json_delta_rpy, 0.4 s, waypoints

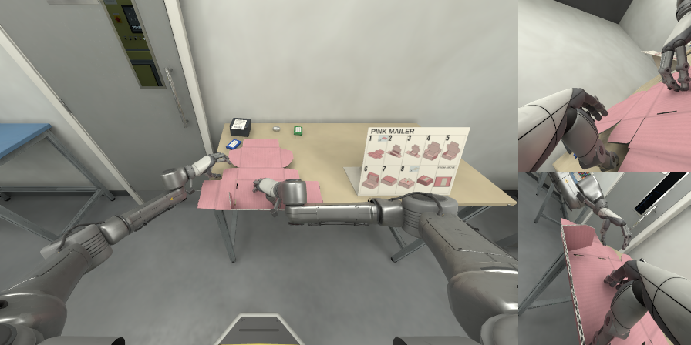R 594 -25 18, 23 -1 -97, 70 70 16, 104, tips 9 -12 132, 24 111 135, 6 113 135, -11 113 131. L 746 176 50, 45 -55 -71, -45 54 -71, 69, tips 12 -8 134, 25 -94 135, 7 -94 135, -11 -94 131. Base. Head 0 45. Camera 137 1 637, 71 0 -71, 0 -100 0

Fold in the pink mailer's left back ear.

{"right": {"position": {"x": -1.2, "y": -1.3, "z": -3.7}, "rotation": {"roll": 0.6, "pitch": -3.8, "yaw": 0.0}, "grip": 0.99, "thumb": {"thumb_x": 0.0, "thumb_y": 2.3, "thumb_z": 1.1}, "index": {"index_x": 0.1, "index_y": 1.6, "index_z": -0.6}, "middle": {"middle_x": 1.0, "middle_y": 1.0, "middle_z": 0.0}, "ring": {"ring_x": 0.0, "ring_y": 0.7, "ring_z": 0.0}}, "left": {"position": {"x": 0.2, "y": -0.1, "z": 0.0}, "thumb": {"thumb_x": 0.4, "thumb_y": -0.1, "thumb_z": -0.5}, "index": {"index_x": 0.0, "index_y": 0.2, "index_z": 0.0}, "middle": {"middle_x": 0.0, "middle_y": -0.1, "middle_z": 0.0}, "ring": {"ring_x": 0.0, "ring_y": -0.1, "ring_z": 0.0}}}
